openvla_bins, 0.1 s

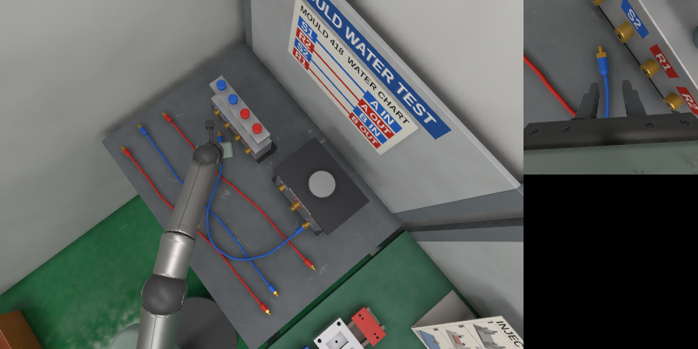R -140 -97 1122, 7 -23 97, 99 -12 -10, 32. Camera 1137, 1 -20 -98

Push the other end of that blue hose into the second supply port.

125 122 130 128 128 123 74
